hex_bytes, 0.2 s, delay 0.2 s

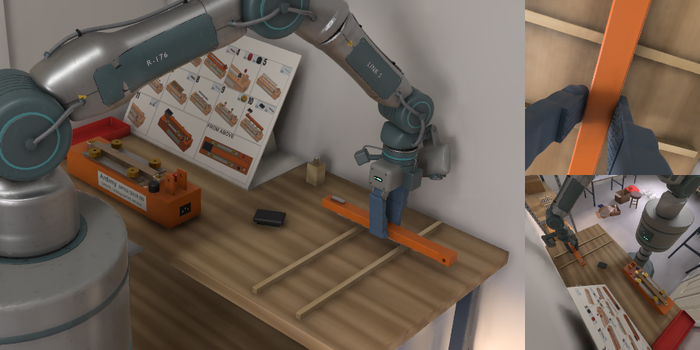R 275 860 1424, -1 100 0, 69 0 73, 25. Base. Camera 895, 2 47 88, 100 -4 0

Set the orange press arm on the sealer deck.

9067136D8800800800D22800800800
